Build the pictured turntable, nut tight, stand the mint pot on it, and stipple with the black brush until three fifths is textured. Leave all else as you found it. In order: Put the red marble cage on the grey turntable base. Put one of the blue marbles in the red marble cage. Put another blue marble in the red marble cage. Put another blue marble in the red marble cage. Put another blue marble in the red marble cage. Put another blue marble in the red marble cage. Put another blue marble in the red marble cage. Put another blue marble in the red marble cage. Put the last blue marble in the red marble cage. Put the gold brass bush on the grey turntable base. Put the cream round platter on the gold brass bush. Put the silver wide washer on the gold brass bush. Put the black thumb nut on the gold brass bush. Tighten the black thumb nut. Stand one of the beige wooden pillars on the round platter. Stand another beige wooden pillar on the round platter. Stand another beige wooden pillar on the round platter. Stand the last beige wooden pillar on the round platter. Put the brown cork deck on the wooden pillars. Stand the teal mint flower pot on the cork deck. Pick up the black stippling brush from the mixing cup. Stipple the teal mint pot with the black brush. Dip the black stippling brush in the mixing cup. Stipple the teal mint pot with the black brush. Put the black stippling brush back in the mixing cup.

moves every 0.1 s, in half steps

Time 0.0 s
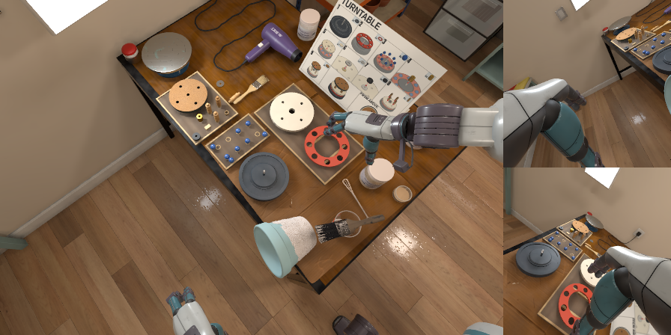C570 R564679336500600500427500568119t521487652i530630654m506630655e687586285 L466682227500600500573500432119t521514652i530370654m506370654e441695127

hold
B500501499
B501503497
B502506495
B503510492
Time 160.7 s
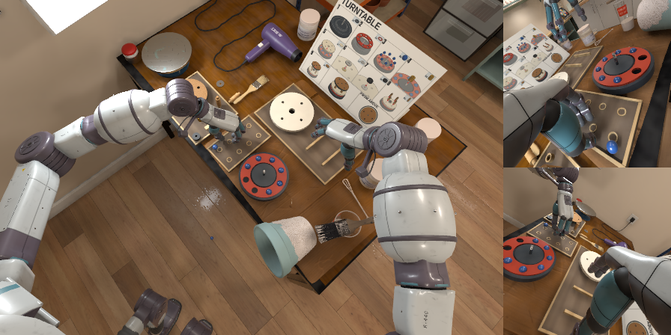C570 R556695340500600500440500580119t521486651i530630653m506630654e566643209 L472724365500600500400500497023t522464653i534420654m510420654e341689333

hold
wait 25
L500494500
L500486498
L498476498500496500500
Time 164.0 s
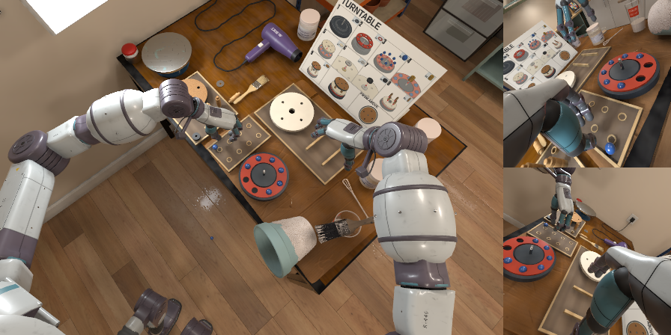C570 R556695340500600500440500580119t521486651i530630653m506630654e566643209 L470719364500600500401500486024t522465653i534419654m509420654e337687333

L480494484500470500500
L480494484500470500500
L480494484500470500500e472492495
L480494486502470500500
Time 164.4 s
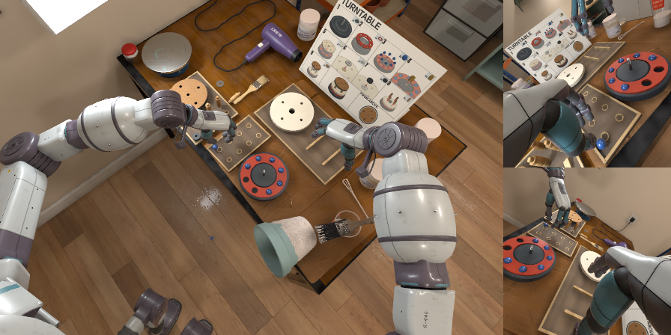C570 R556695340500600500440500580119t521486651i530630653m506630654e566643209 L466718360500600500407500463024t522465653i534419654m509420654e332686332

L480494486502470500500
L480496486500472500500
L484494488500474500500
L486496488500480502500
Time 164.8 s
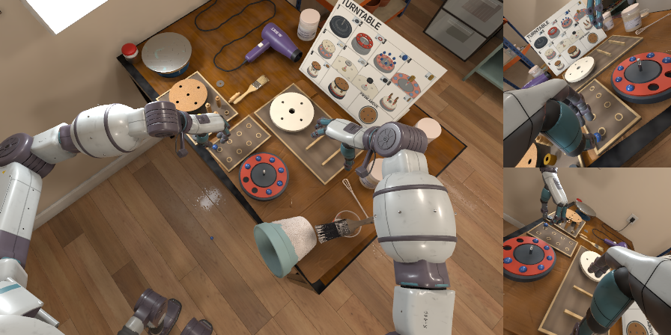C570 R556695340500600500440500580119t521486651i530630653m506630654e566643209 L462716358501600500416501446024t522465653i534419654m509420654e328686331

L490496490500484502500
L492498494500488502500
L496498496500492500500
L496500498
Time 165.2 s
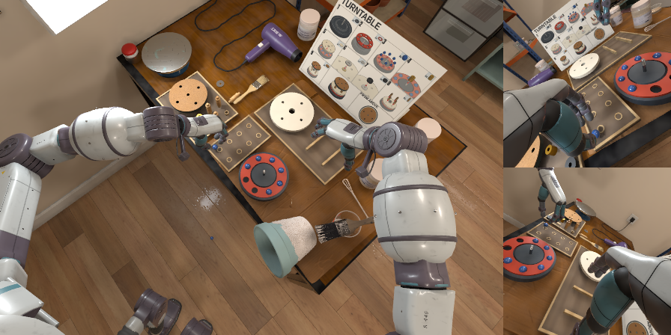C570 R556695340500600500440500580119t521486651i530630653m506630654e566643209 L461716357500600500420500440024t522465653i534419654m509420654e327686331

hold
L500500500
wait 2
Lt500501501i500498501
Lt499510502i498487503m498509493
Lt499527503i495470503m498522475
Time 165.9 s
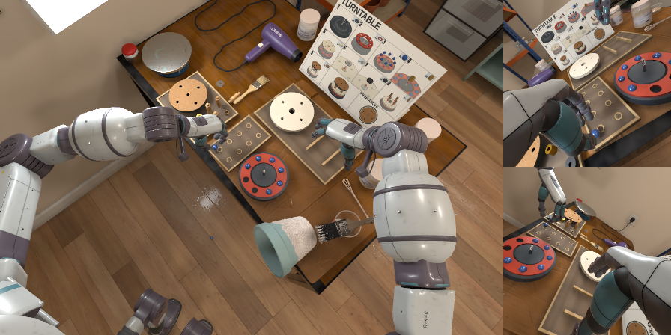C570 R556695340500600500440500580119t521486651i530630653m506630654e566643209 L460716357500600500420500440026t522466654i534418655m509420654e327686331

Lt500538500i491461499m498523456
Lt501538497i494465496m498514452
Lt501526495m500506465
Lt500513497i497490497m501502486
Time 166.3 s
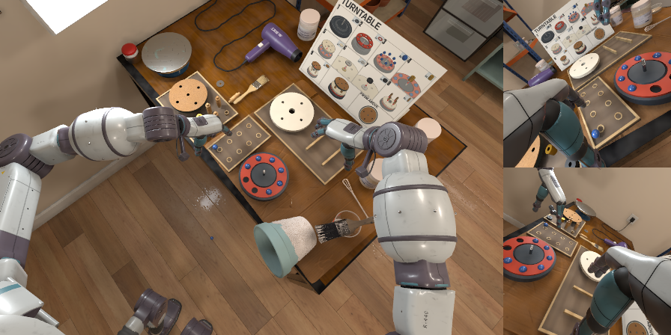C570 R556695340500600500440500580119t521486651i530630653m506630654e566643209 L460716357500600500420500440079t522509653i526373654m507445600e327686331

Li496498499m502501493
Li496499499
Lt500499500i497501500
Lm500500499
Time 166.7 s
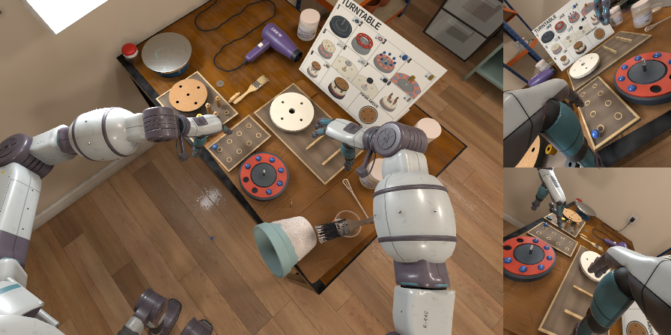C570 R556695340500600500440500580119t521486651i530630653m506630654e566643209 L460716357500600500420500440084t521513652i522372653m509446593e327686331

L500502500t500498501i499502501
Lt500497501
L500504500t500493501
L500504500i500504501
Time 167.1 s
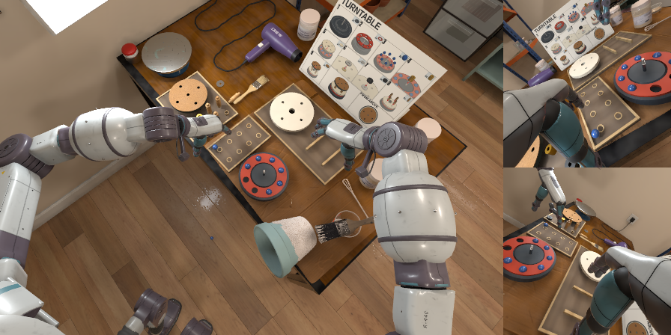C570 R556695340500600500440500580119t521486651i530630653m506630654e566643209 L460716357500600500420500440079t521510653i521375654m508446593e327686330

L500504500t500494501i500507501
L500504500t500495500
L500504500t500493500i500507500
L500506500t500491500i500503500
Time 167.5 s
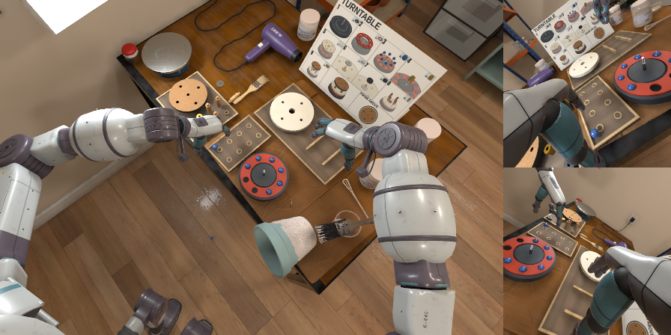C570 R556695340500600500440500580119t521486651i530630653m506630654e566643209 L460717357500600500420500440068t521503654i521382655m508446593e327687330

L500506500t500496500i500505500
L500506500t500496500i500506500
L500506500t500495500i500509500
L500506500t500491500i500510498
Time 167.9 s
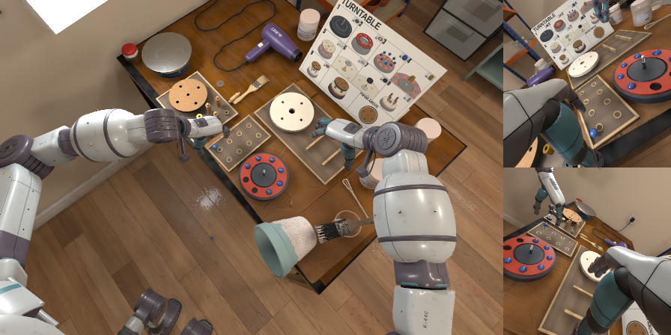C570 R556695340500600500440500580119t521486651i530630653m506630654e566643209 L461718357500600500420500440057t522495653i521390655m508446593e327687330

L500506500t500491496i500510492
L500506500t501490490i502510487
L500506500t502490485i501504491
L500506502t502492486i502504492
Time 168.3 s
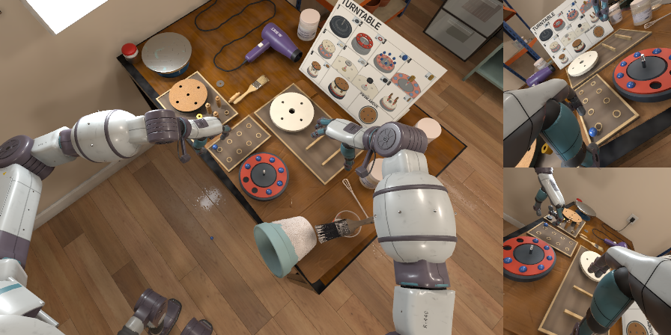C570 R556695340500600500440500580119t521486651i530630653m506630654e566643209 L461719357500600500420500440039t522484647i523403645m508446593e327688330

L500506502t502495489i502505492
Lt501494494
L500504500i501505496
L500504500i500504499
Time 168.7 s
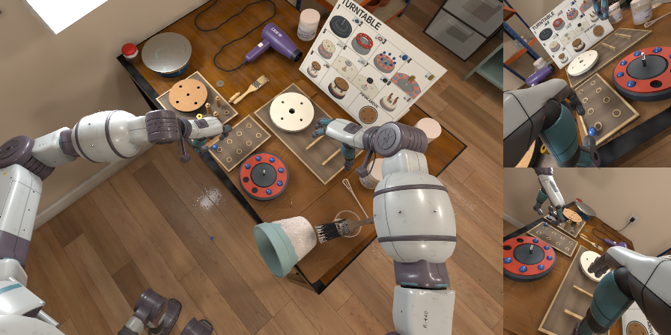C570 R556695340500600500440500580119t521486651i530630653m506630654e566643209 L461720357500600500420500440027t525474634i525409636m508446593e327688330

Lt499496499
L500502498t500494500i501505500
Lt500499500i501505500
Lt500497500
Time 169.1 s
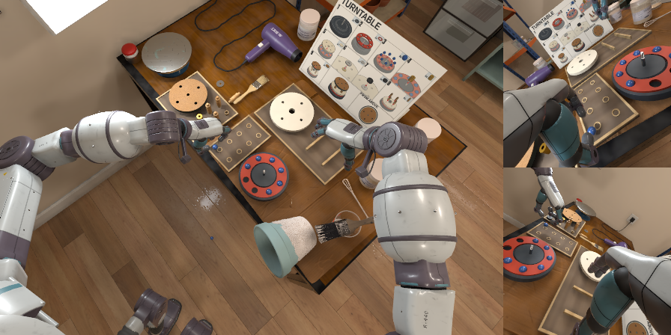C570 R556695340500600500440500580119t521486651i530630653m506630654e566643209 L461721357500600500420500440020t524470634i525413636m508446593e327688330

Lt500501500i500501500
Lt500497498i500504498m500500498
Lt500501500i500500499m500500499
Lt500499499i500501499
Lt500499501i500498501m500500501
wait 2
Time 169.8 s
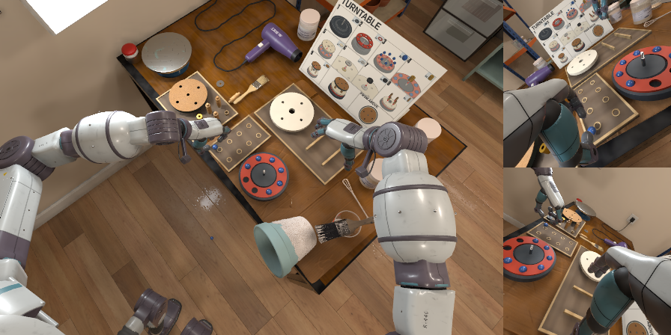C570 R556695340500600500440500580119t521486651i530630653m506630654e566643209 L461721357500600500420500440016t524468633i526416635m508446593e327688330

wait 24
L500504500
L500508502
L500512502
L500514502e498498500
